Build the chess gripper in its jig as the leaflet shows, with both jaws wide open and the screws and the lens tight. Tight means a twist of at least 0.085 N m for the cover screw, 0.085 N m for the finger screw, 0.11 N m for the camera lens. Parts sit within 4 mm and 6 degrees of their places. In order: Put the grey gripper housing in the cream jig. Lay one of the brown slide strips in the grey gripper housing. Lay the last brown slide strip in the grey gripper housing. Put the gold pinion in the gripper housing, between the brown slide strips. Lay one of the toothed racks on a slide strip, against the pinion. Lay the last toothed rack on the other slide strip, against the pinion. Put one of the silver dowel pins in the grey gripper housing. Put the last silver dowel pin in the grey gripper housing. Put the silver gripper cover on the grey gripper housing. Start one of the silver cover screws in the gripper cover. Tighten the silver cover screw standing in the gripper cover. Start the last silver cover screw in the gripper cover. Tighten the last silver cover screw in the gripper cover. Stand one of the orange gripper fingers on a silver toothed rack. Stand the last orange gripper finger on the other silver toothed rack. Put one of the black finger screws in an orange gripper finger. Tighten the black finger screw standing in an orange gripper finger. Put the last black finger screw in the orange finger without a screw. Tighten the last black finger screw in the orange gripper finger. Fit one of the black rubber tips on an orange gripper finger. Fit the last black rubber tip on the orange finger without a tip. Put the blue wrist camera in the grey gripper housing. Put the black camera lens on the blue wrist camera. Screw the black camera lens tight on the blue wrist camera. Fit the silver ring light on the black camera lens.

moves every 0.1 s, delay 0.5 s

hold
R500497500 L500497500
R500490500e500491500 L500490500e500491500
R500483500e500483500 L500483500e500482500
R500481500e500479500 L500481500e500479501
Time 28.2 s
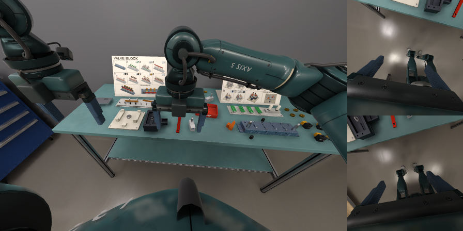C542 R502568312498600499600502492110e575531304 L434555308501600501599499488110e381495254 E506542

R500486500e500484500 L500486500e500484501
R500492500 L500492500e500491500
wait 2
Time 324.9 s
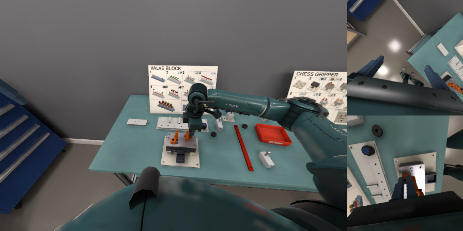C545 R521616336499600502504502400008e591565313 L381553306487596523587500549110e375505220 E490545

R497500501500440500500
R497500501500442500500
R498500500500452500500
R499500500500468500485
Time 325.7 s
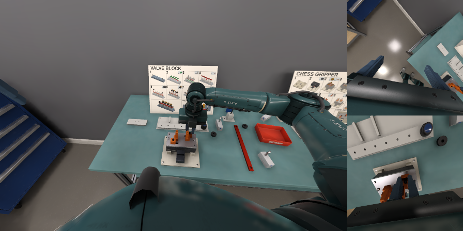C545 R517616338498600500600502500015e590560315 L381553306487596523587500549110e375505220 E490545

R502500499500559500500
R503500499500560501500
R502500498500560501500
R502500498500558500500
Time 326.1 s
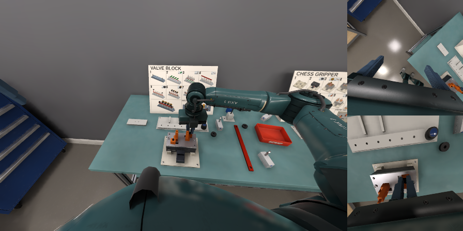C545 R517616337498600500600502498009e590560315 L381553306487596523587500549110e375505220 E490545

R501500498500547500500
R500500499500532500515
R500500500500506500506
R499500501500481500500
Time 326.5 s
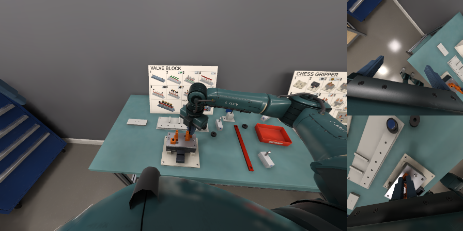C545 R520616337498600501562502422009e591562314 L381553306487596523587500549110e375505220 E490545

R499500502500460500500
R499500502500446500500
R498500502500441500500
R498501502500440500500
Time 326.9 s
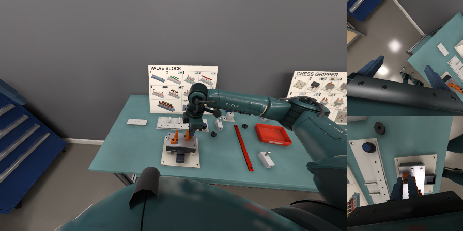C545 R521616336499600502509502400014e591564313 L381553306487596523587500549110e375505220 E490545

R497500501500440500500
R497500500500442500500
R498499500500452500500
R499500500500468500485
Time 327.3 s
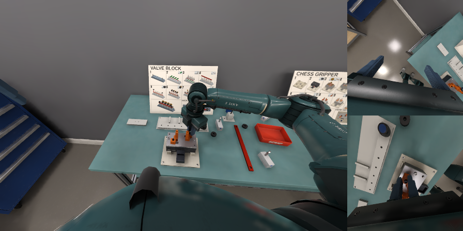C545 R519616337498600501566502425015e591563314 L381553306487596523587500549110e375505220 E490545

R500500500500494500500
R501500500500519500500
R502500500500540500500
R502500500500554500500e501501499
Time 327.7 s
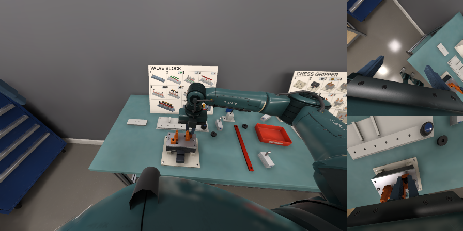C545 R517616337498600499600502492015e590560315 L381553306487596523587500549110e375505220 E490545

R503500499500559500500
R502500499500560500500
R502500498500560500500
R501500498500558500500
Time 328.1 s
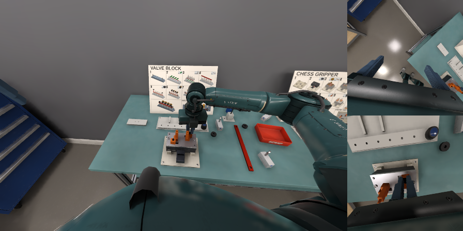C545 R517616337498600499600502498009e590560315 L381553306487596523587500549110e375505220 E490545

R501500498500548500500
R501500499500532500514
R500500500501506500506
R500500501501481500500
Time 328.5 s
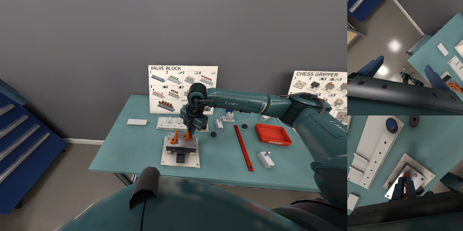C545 R519616337498600500571502429009e591562314 L381553306487596523587500549110e375505220 E490545

R500500502500460500500
R499500502500446500500
R499500502500441500500
R498500502500440500500
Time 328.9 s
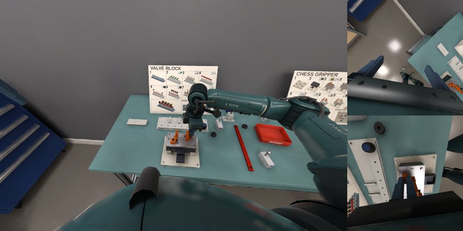C545 R521616336499600501508501400008e591564313 L381553306487596523587500549110e375505220 E490545

R497500501500440500500
R497500500500443500500
R498499501500453499500
R499499501500468499486
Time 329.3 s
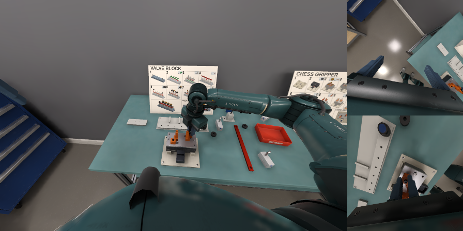C545 R520616337498600501566502425015e591562314 L381553306487596523587500549110e375505220 E490545

R500500500500494500500
R501500500500519501500
R502500500500541500500
R502500500500554500500
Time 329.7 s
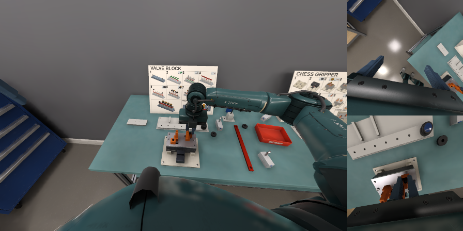C545 R517616337498600499600502500015e590560315 L381553306487596523587500549110e375505220 E490545

R502500499500558500500
R502500498500560500500
R502500498500560500500
R501500498501558500500e502503498
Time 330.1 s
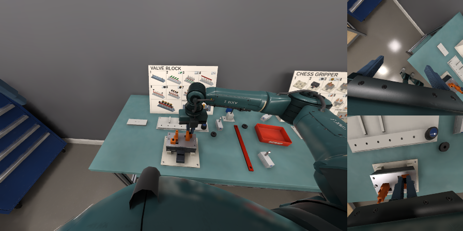C545 R517616338498600499600502498009e590560315 L381553306487596523587500549110e375505220 E490545

R501501498501548500500
R500501499500534501500
R500501500500518501500
hold
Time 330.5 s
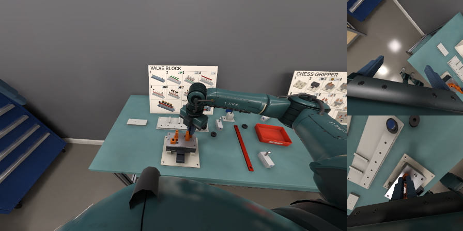C545 R520616337499600501562501422009e591562314 L381553306487596523587500549110e375505220 E490545

R500501500501501500500
hold
hold
R500501502500488500515
